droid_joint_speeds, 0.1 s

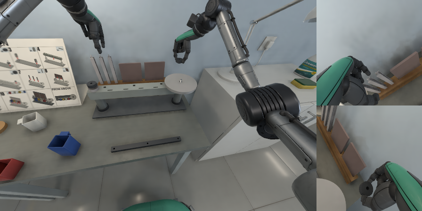R joints 89 21 -27 60 51 -88 -17, 728 -199 193, 0 -1 -100, 84 54 0, 18, tips 14 24 124, 15 69 126, 6 45 63, -10 43 56, -22 42 51. L joints 106 24 -57 63 53 -86 31, 733 158 247, 0 0 -100, -100 -1 0, 31, tips 15 -15 124, 15 -78 125, 6 -43 74, -10 -40 66, -21 -39 60. Torso joints 125. Base. Head -8 30. Camera 216 -12 415, 67 -12 -73, -13 -99 4

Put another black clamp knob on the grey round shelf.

[-0.33, 0.19, 0.09, 0.75, 0.06, -0.21, 0.28, 0.97, 0.000, 0.000, 0.000, 0.000, 0.000, 0.000, 0.000, 0.000, 0.000, 0.000, 0.000, 0.000, 0.000, 0.000, 0.000, 0.00, 0.00, 0.00, 0.00, 0.00, 0.00, 0.00, 0.68, 0.000, 0.000, 0.000, 0.000, 0.000, 0.000, 0.000, 0.000, 0.000, 0.000, 0.000, 0.000, 0.000, 0.000, 0.000, 0.000, 0.000, 0.000, 0.00, 0.00, 0.00]
